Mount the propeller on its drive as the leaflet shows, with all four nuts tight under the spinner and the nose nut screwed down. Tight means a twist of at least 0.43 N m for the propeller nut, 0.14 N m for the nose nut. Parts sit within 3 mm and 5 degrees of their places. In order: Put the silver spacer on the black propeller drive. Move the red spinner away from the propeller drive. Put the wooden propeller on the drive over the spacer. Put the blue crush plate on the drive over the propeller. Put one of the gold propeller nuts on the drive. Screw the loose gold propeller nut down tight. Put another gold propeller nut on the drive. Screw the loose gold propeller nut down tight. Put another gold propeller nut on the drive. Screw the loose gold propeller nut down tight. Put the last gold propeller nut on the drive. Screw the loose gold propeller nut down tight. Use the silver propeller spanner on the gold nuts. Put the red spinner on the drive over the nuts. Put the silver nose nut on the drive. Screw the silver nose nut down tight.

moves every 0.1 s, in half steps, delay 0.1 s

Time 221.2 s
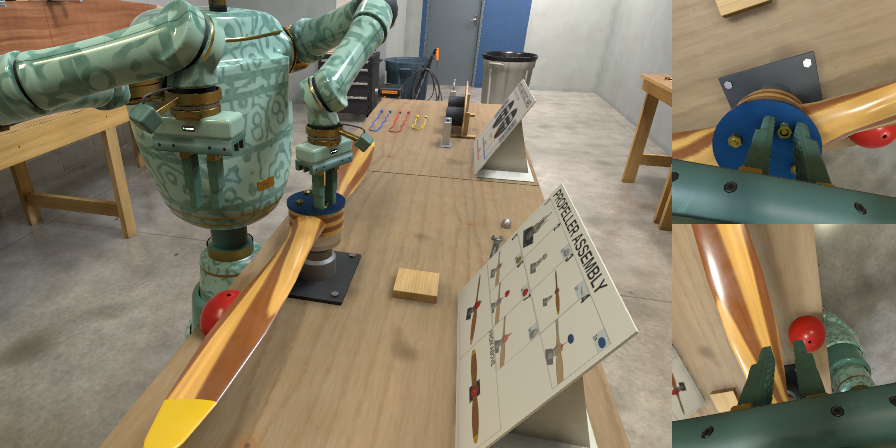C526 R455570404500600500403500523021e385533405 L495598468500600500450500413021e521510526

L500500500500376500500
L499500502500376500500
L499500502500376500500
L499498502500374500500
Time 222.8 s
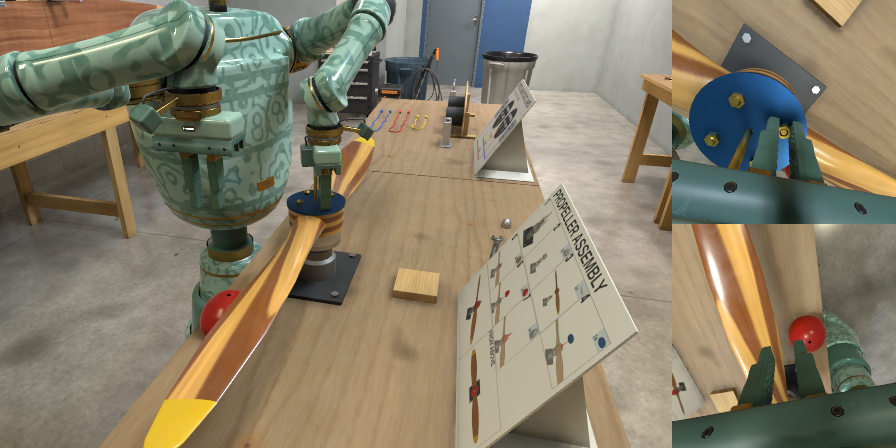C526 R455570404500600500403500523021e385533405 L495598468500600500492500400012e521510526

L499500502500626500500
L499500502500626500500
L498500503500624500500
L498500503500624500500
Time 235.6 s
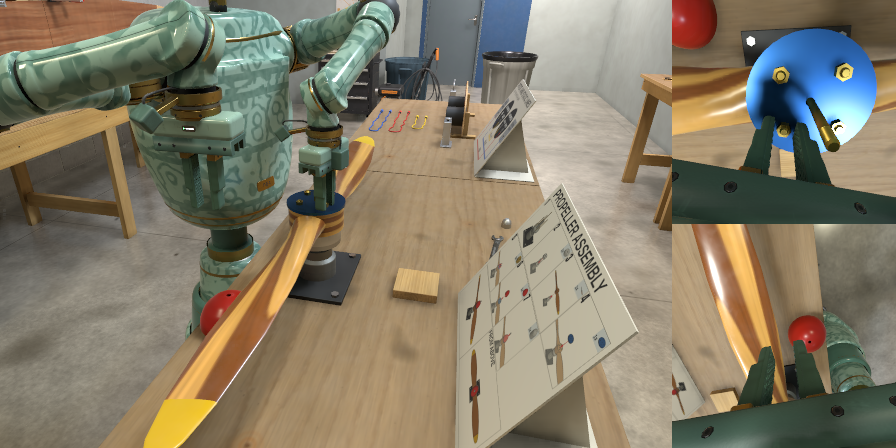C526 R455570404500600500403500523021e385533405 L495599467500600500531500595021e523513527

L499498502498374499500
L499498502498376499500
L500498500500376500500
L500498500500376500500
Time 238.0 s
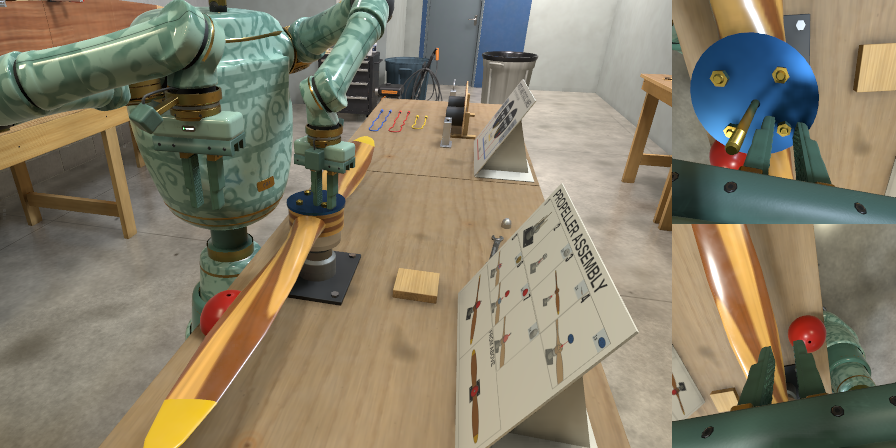C526 R455570404500600500403500523021e385533405 L495598467500600500586500449021e520508526

L500500500500588500500
L499500502500612500500
L499500502501614498500
L499500502501614498500
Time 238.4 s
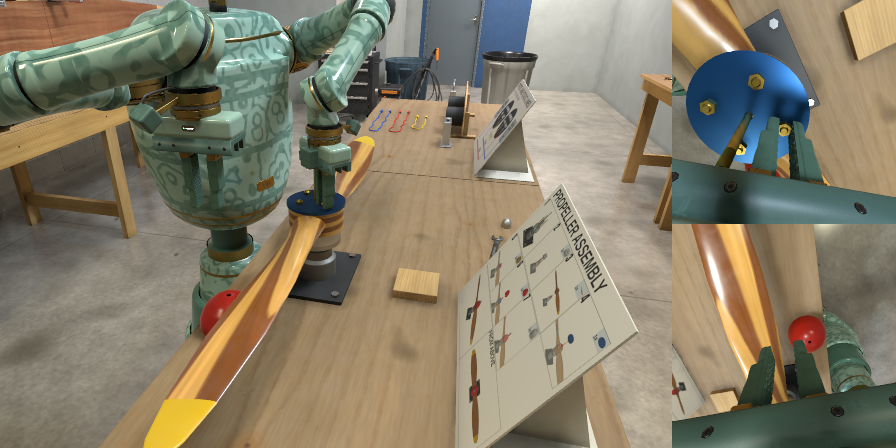C526 R455570404500600500403500523021e385533405 L495598467500600500549500413012e521509526

L499500502500616500500
L499500502500616500500
L499502502500614500500
L500502500500614500500
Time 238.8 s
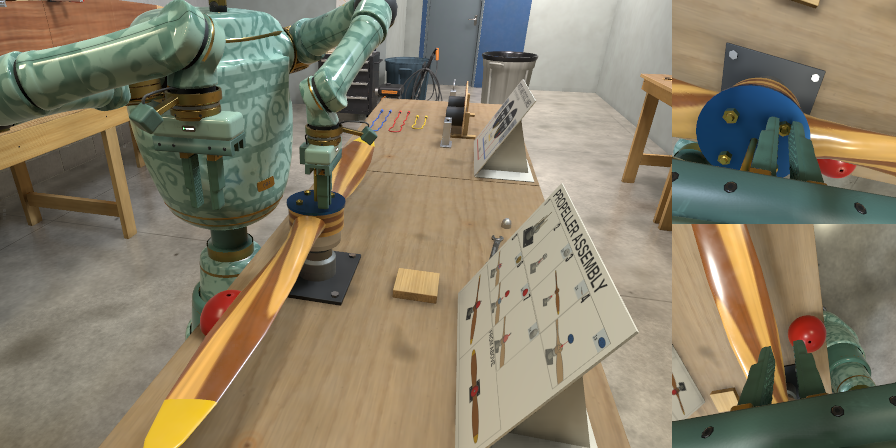C526 R455570404500600500403500523021e385533405 L495598468500600500469500405012e522510526

L500502500500614500500
L500502500500616500500
L500502500500616500500
L500502500500614500500
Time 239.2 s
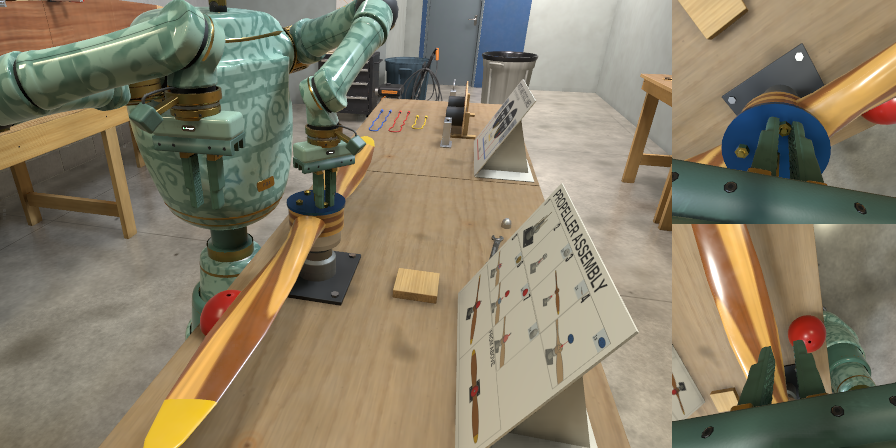C526 R455570404500600500403500523021e385533405 L495598468500600500409500459012e522511527

L500502500500614500500
L500502500500616500500
L499502502500616500500
L499502502500616500500
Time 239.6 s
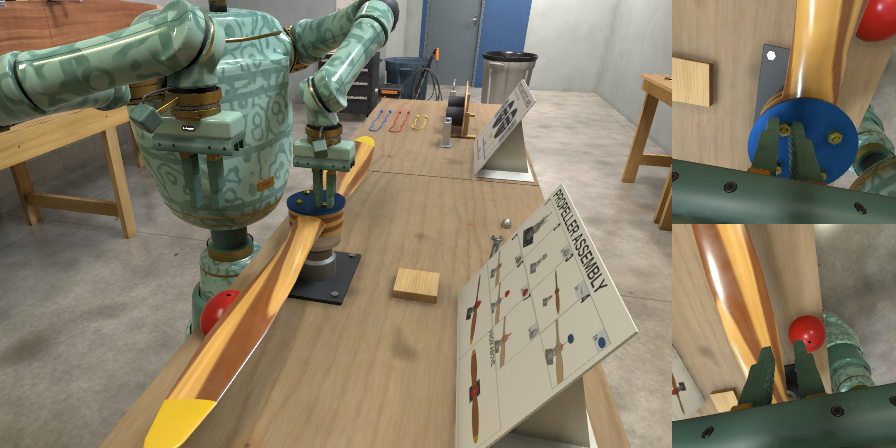C526 R455570404500600500403500523021e385533405 L495598468500600500408500539012e523512527

L499502502500614500500
L499502502500616500500
L499502502500616500500
L499502502500616500500
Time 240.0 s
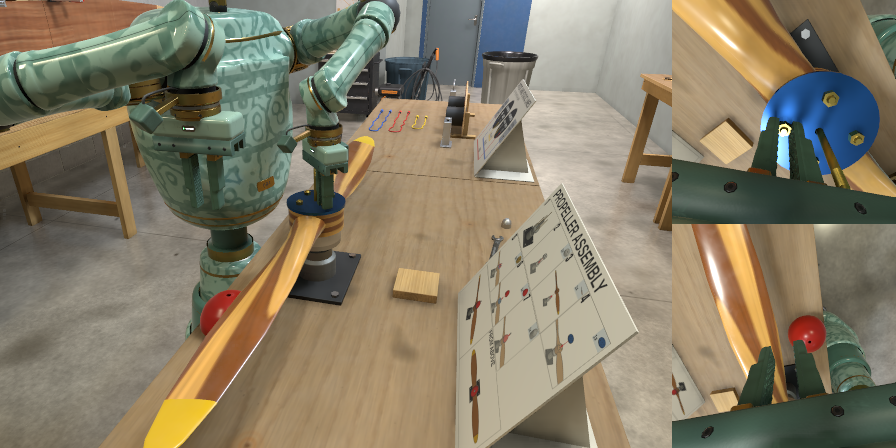C526 R455570404500600500403500523021e385533405 L495598467500600499466501594012e523513527

L499502502500614500500
L498502503500616500500
L498502503500600500515
L498502503502524501509
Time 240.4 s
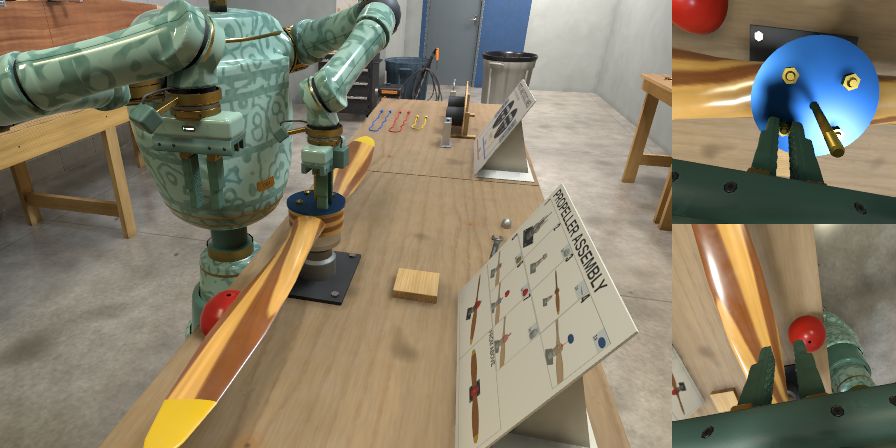C526 R455570404500600500403500523021e385533405 L495598467500600499547501588012e524513527

L499502502500440500500
L500498500500392500500e493492496
L500498500500382500500
L500498500500382500500
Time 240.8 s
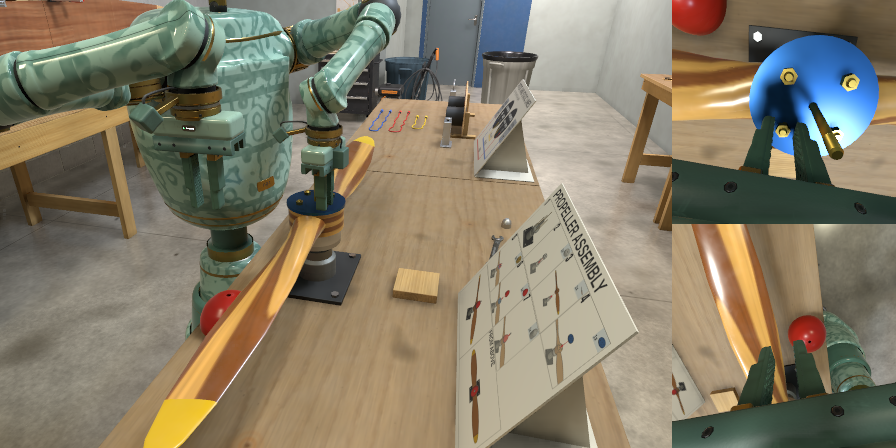C526 R455570404500600500403500523021e385533405 L495599468500600500517500599021e523512527

L499498502500386500500
L499498502500386500500
L499500502500384500500
L500500500500384500500
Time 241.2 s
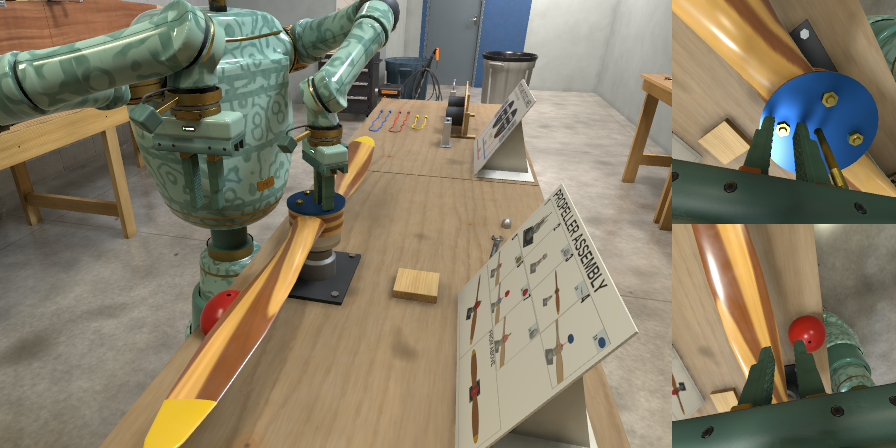C526 R455570404500600500403500523021e385533405 L495599468500600500447500585021e523512527

L500498500500384500500
L499498502498384499500
L499498502498392499500
L499498502500432500500
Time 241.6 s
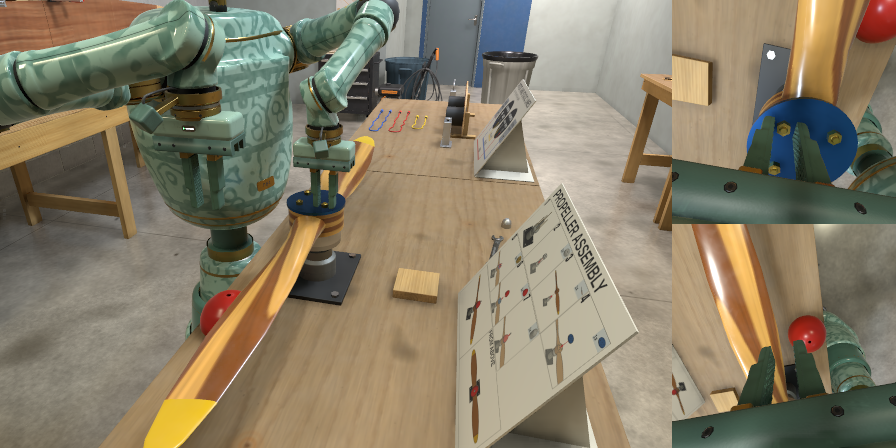C526 R455570404500600500403500523021e385533405 L495599468500600499400500508021e523512527

L500500500500472500500
L500500500
hold
L499498502500506500500
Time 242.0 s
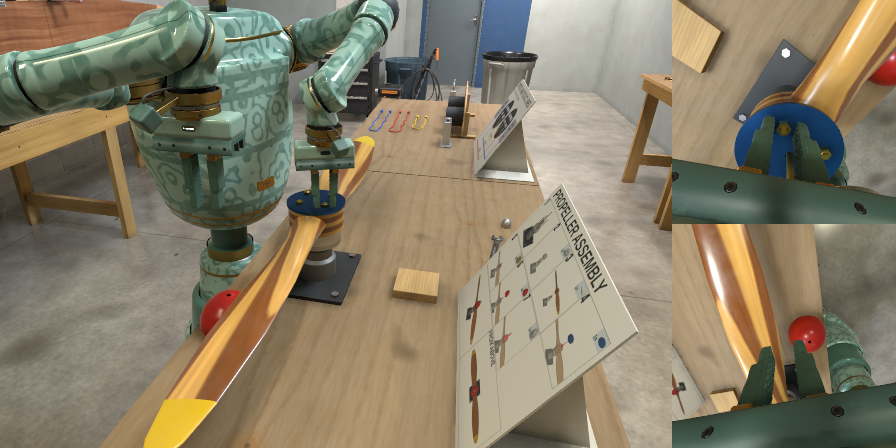C526 R455570404500600500403500523021e385533405 L495599468500600499401500486021e523512527

L500500500500526500500
L503500499500546500486
L503500499500538500500
hold
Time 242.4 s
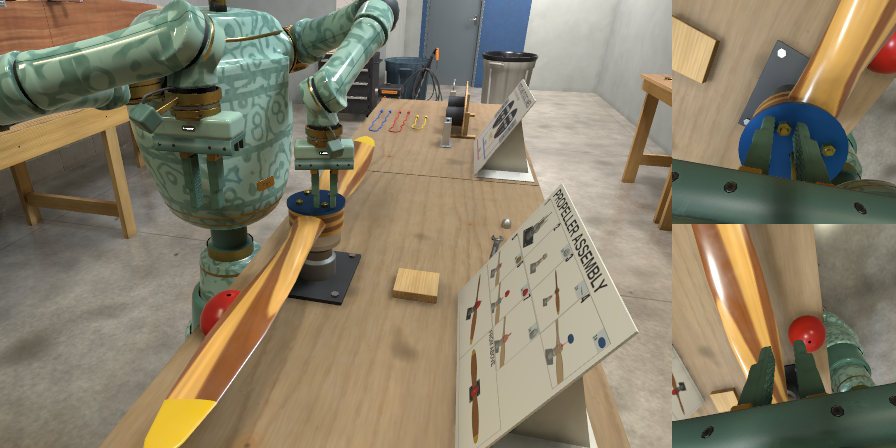C526 R455570404500600500403500523021e385533405 L495599468500600499400500503015e523512527

hold
L500498500500506500500
L500498500500540500500
L500498500500576500500
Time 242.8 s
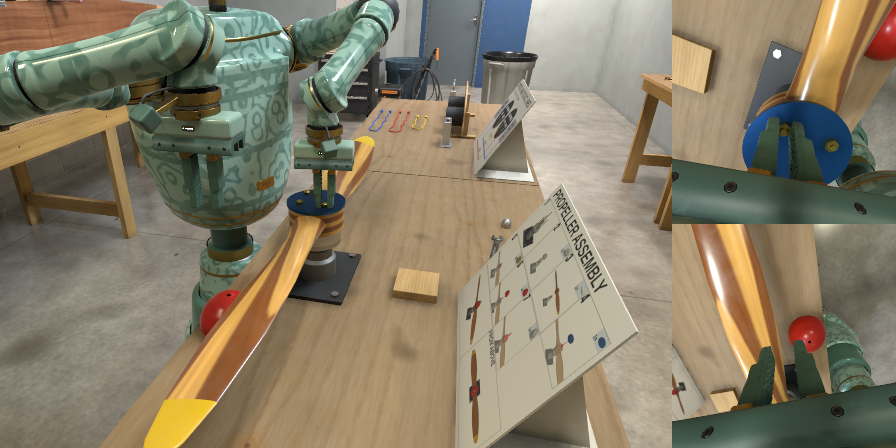C526 R455570404500600500403500523021e385533405 L495599468500600500401500512012e523512527

L500498500500596500500
L502500501500600500500
L502500501500602500500
L502500501500604500500
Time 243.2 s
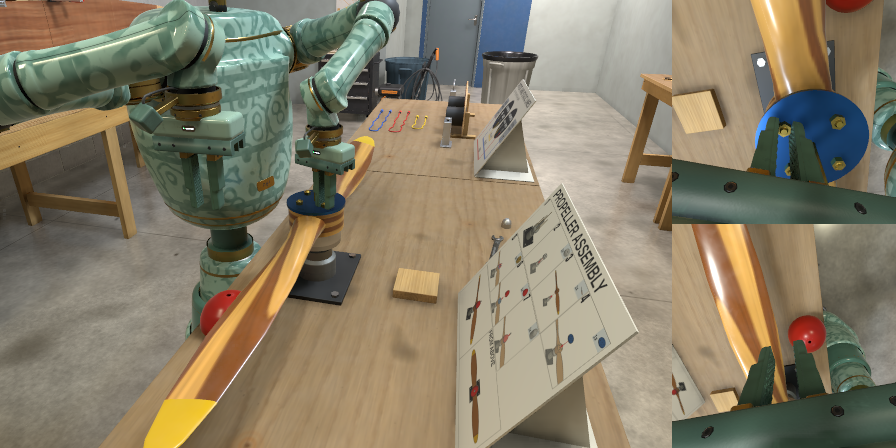C526 R455570404500600500403500523021e385533405 L495599468500600500431500573013e523513527

L500500500500604500500
L500500500500596500500
L500500500500562500500
hold
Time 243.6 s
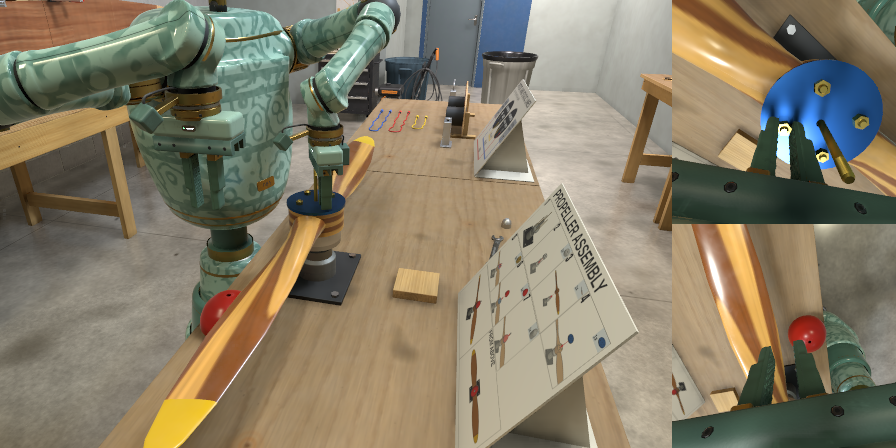C526 R455570404500600500403500523021e385533405 L495599467500600500488500599012e523513527

L499500502498504499500
hold
hold
L499500502500548500500
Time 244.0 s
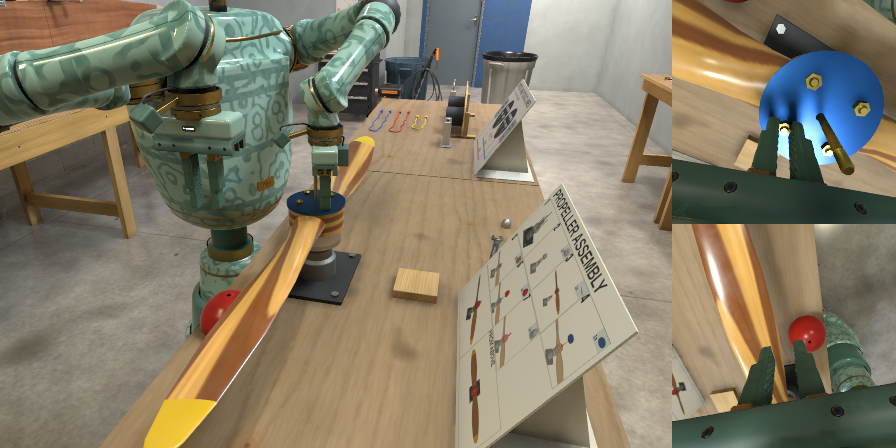C526 R455570404500600500403500523021e385533405 L495599467500600499498501600012e524513527

L499500502500590500500
L499500502500572500500
L499500502502530501500
hold
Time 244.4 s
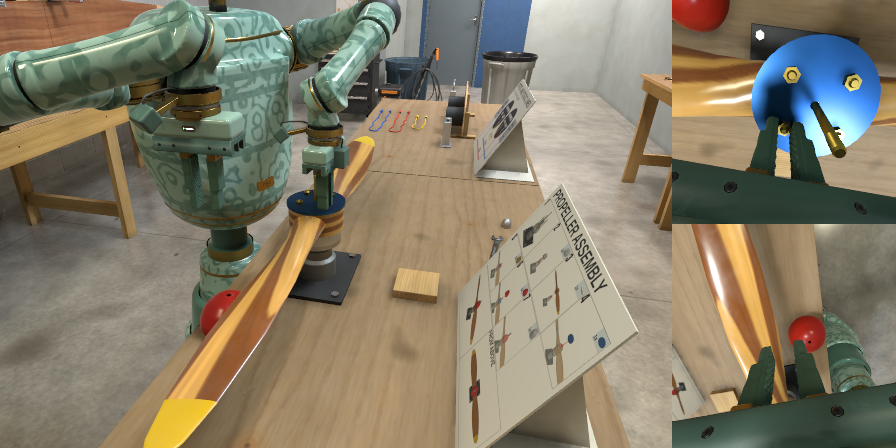C526 R455570404500600500403500523021e385533405 L495599467500600499540501592013e524513527

hold
L499500502500502500515
L499500502500502500507
hold
